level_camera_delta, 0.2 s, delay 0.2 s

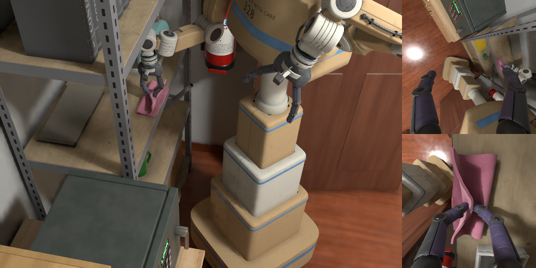R -175 1216 1443, 3 100 -7, -98 4 20, 0, tips 0 -8 148, 0 9 149. L 176 789 923, -37 91 16, -72 -39 57, 126, tips 0 75 146, 0 -74 147. Camera 2200, 1 70 71, 100 -1 0

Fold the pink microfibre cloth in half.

R469500507493500499500t500511495i500484493 L500500500
